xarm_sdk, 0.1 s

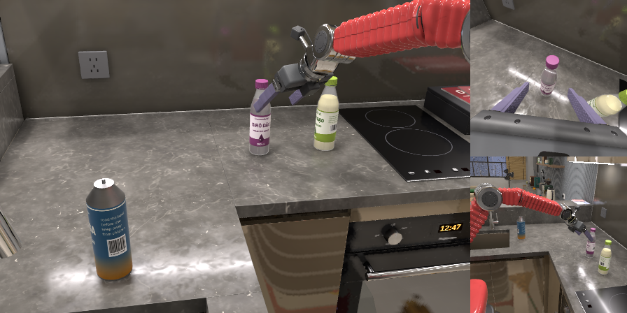R 797 233 1050, 66 27 -71, 37 -93 0, 102. Camera -326 540 1479, 88 -16 -45, -17 -99 1
arm.set_servo_cartesian([797.2, 233.4, 1050.4, -179.8, -45.2, 21.7])
arm.set_gripper_position(678)

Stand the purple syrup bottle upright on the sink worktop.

arm.set_servo_cartesian([798.8, 234.3, 1049.1, -179.8, -45.2, 21.8])
